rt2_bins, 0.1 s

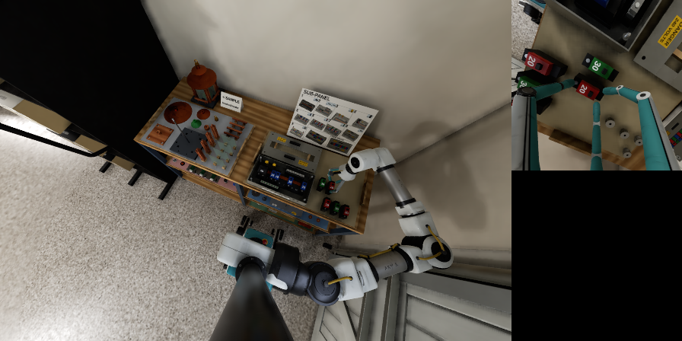R 518 -286 74, 0 -1 -100, 100 -3 0, 52, tips 0 -56 199, 18 10 199, -18 10 200. Base. Camera 89 11 989, 35 14 -93, 36 -93 -1

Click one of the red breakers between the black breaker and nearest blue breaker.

0 128 128 128 128 128 128 180 128 128 128 128 128 128 128 128 128 128 128 128
